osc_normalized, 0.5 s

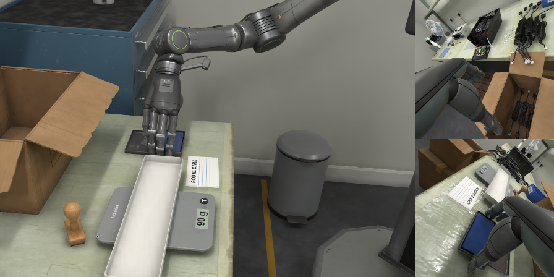R 581 -511 21, 3 -2 -100, 69 72 0, 114, tips 18 -13 147, 25 124 148, 5 125 149, -15 125 144, -32 119 124. L 729 265 209, 0 0 -100, -100 0 0, 114, tips 18 13 147, 25 -124 148, 5 -124 149, -15 -125 145, -33 -123 122. Camera 1179 263 594, -60 -63 -50, -75 66 6

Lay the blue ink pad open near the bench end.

[0.000, 0.004, -0.012, 0.000, 0.000, 0.000, -1.00, -0.001, 0.032, 0.005, 0.001, -0.019, 0.006, 0.000, -0.014, 0.000, 0.000, -0.015, 0.000, -0.003, -0.041, 0.023, 0.000, 0.000, 0.000, 0.000, 0.000, 0.000, -1.00, 0.000, 0.000, 0.000, 0.000, 0.000, 0.000, 0.000, 0.000, 0.000, 0.000, 0.000, 0.000, 0.000, 0.000, 0.000]
